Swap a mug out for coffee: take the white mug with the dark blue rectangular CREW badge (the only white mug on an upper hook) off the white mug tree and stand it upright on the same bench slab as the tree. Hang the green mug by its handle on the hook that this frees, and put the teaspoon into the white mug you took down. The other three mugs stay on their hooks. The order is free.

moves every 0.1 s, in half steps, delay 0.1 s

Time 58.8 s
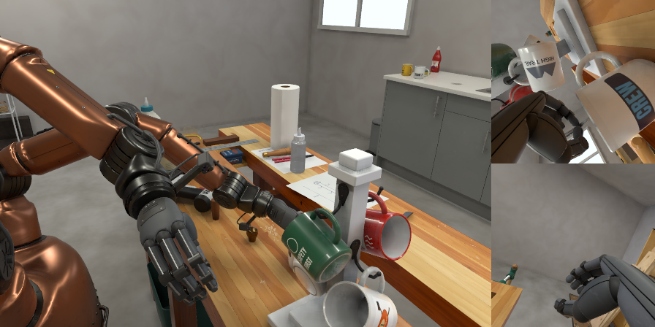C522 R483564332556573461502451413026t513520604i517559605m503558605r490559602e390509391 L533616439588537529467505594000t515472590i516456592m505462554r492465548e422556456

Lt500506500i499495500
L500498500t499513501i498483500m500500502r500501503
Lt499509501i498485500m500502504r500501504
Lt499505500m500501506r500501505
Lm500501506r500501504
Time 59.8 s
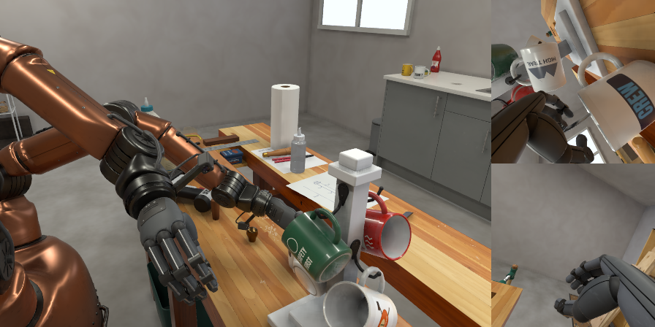C522 R483564332556573461502451413026t513520604i517559605m503558605r490559602e390509391 L532614439588537528468505594019t514483591i514439592m505464562r492466555e420553456

L445428500t499504500i499494500
L449422511t498506500i499494499
L452422520t499504500i499495500
L462434519t500507503i500494503
L473452513
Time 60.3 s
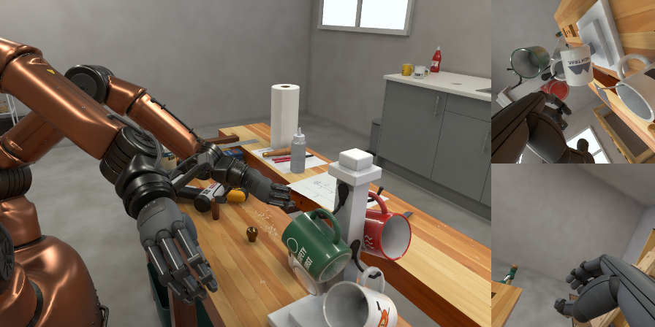C522 R483564332556573461502451413026t513520604i517559605m503558605r490559602e390509391 L518595440588537529467505594028t512488591i513432591m505464562r492466555e407533458

L485474507t501504502i500497502
L494492502t500502500
hold
hold
hold
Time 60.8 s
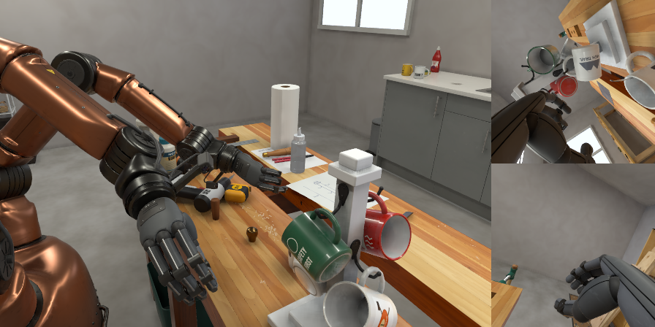C522 R483564332556573461502451413026t513520604i517559605m503558605r490559602e390509391 L514588442588537529468505594035t513493593i513428594m505464563r492466555e402529461

hold
hold
hold
hold
hold
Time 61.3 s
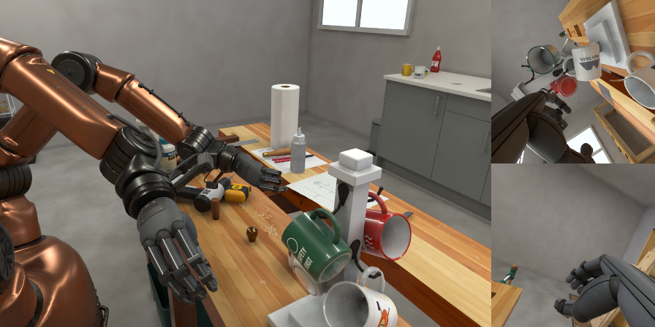C522 R483564332556573461502451413026t512520604i517559605m503558605r490559602e390509391 L514588442588537529468505594035t513493593i513428594m505464563r492466555e402529461

done
